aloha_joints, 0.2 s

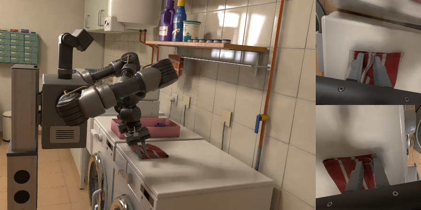R joints 116 4 -116 137 -68 -15 129, 410 -96 872, 35 1 -94, -94 -1 -35, 21. L joints 116 3 -115 135 -68 -12 128, 416 85 876, 34 0 -94, 94 0 34, 21. Torso joints 636. Base. Camera -46 -1429 1375, 35 92 -18, 94 -34 8
[2.030, 0.049, -2.008, 2.353, -1.178, -0.215, 2.240, 0.19, 2.020, 0.063, -2.020, 2.398, -1.186, -0.256, 2.258, 0.19, 0.636, 0.000, 0.000, 0.000]

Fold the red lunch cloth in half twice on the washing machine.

[2.031, 0.080, -1.993, 2.335, -1.161, -0.165, 2.192, 0.22, 2.020, 0.093, -2.004, 2.369, -1.168, -0.193, 2.198, 0.22, 0.636, 0.000, 0.000, 0.000]
